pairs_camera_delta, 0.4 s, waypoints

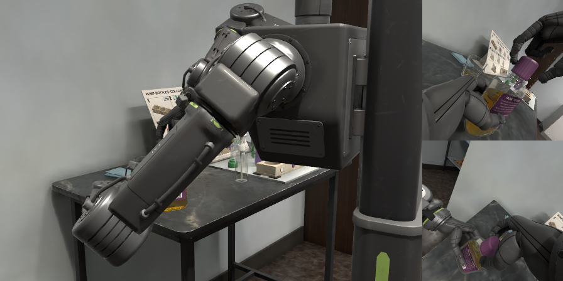R -99 22 1083, -1 98 18, -80 -11 59, 39, tips 13 13 104, 20 64 105, 6 65 105, -8 34 55, -18 33 50. L -100 116 1104, 90 14 42, 38 22 -90, 37, tips 13 -15 104, 17 -65 106, 3 -65 106, -11 -64 102, -24 -62 92. Base. Camera 397, -1 -98 -20

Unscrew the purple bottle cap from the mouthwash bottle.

R: position x=+0 y=+0 z=+3 rotation rx=+0.0 ry=+0.0 rz=-0.1 grip=-13 thumb thumb_x=+1 thumb_y=+11 thumb_z=-2 index index_x=-1 index_y=-4 index_z=-1 middle middle_x=+0 middle_y=-5 middle_z=-2 ring ring_x=+0 ring_y=+0 ring_z=-3 little little_x=+0 little_y=+0 little_z=-2 | L: position x=+0 y=+0 z=+0 rotation rx=-0.2 ry=+0.0 rz=-0.1 grip=-14 thumb thumb_x=+0 thumb_y=-16 thumb_z=-3 index index_x=+1 index_y=+10 index_z=-1 middle middle_x=+0 middle_y=+6 middle_z=-1 ring ring_x=+0 ring_y=+1 ring_z=+0 little little_x=+0 little_y=+0 little_z=-1
